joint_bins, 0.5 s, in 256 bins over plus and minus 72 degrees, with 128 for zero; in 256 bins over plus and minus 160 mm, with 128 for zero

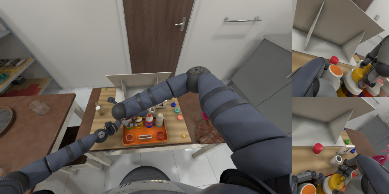R joints 83 2 -112 99 60 -101 149, 443 8 142, 0 0 -100, 69 -72 0, 26, tips 14 26 124, 24 69 125, 6 64 125, -10 43 56, -22 42 51. L joints 17 42 -61 99 103 2 12, 453 29 86, 2 -93 -36, -100 -3 0, 34, tips 18 -13 125, 22 -63 126, 5 -60 125, -12 -52 121, -27 -58 109. Torso joints 745. Base. Camera 126 -7 701, 63 -6 -77, -9 -100 0

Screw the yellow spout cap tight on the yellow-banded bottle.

134 134 121 141 115 142 110 89 123 103 136 129 142 131 128 139 131 128 128 128 128 128 128 128 128 128 128 128 128 128 50 127 128 128 127 127 127 128 128 128 128 128 128 128 128 128 128 128 128 128
